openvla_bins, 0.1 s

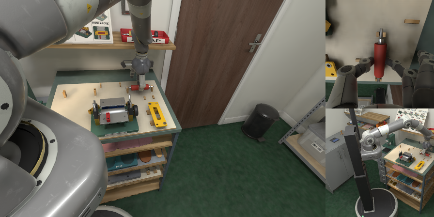R -131 -130 911, -13 74 66, -29 -67 68, 25, tips 0 -25 175, 30 107 170, 0 23 178, -30 107 170. Base. Camera 1374, 13 -74 -66

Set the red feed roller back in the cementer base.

128 126 126 128 128 128 18 128 128 128 128 126 129 128 128 128 128 126 129 128 128 128
